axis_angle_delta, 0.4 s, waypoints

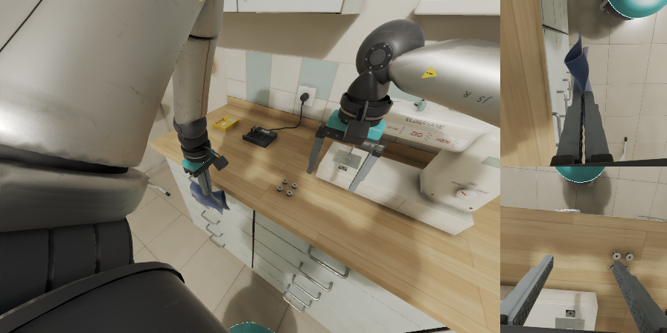R 397 57 1037, 0 0 -100, 0 100 0, 80. L 279 355 899, -1 1 -100, -100 -8 0, 2. Camera 78 48 1307, 60 43 -67, 58 -81 0

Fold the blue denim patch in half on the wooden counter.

left position: 3.8 -0.1 -0.4; rotation: -0.62 -0.22 0.75 0.5; gripper: 0.0
